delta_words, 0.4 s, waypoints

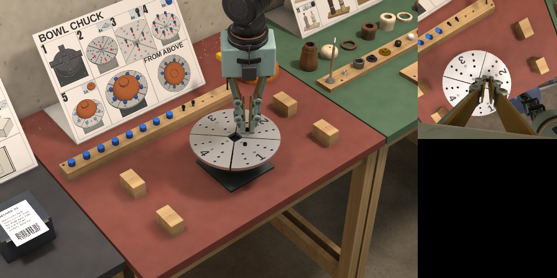R 65 1073 1296, 0 100 0, 100 0 2, 8. Camera 1192, -2 65 76, 100 3 0

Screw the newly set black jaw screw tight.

R up 1 cw 37 close 8
